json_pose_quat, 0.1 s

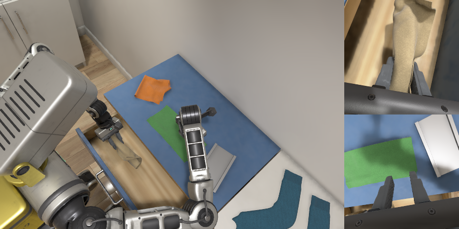R 512 -202 973, 26 -2 -97, -9 -100 0, 30. L 338 50 748, -2 -54 -84, -100 4 0, 28. Base. Camera 96 -360 1789, 45 28 -85, 67 -73 11
{"right": {"position": [0.512, -0.202, 0.973], "rotation": [0.007, 0.990, -0.044, 0.132], "gripper": 0.030}, "left": {"position": [0.338, 0.050, 0.748], "rotation": [0.204, 0.664, -0.692, 0.197], "gripper": 0.028}, "base": [0.000, 0.000, 0.000]}

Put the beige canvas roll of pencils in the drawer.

{"left": {"position": [0.340, 0.051, 0.743], "rotation": [0.200, 0.676, -0.680, 0.200], "gripper": 0.026}}
